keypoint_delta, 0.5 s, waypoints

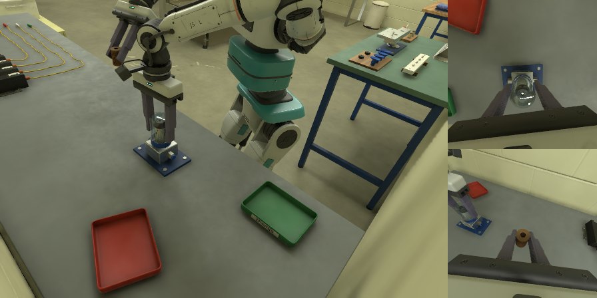R -302 368 849, -34 69 -64, -88 0 47, 32. L -131 475 619, 0 100 -1, -80 0 60, 66. Base. Camera 1417, 6 64 76, 100 -10 0

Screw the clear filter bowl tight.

R500500500496501502504501498 L500501500516500480485500520 B500500500
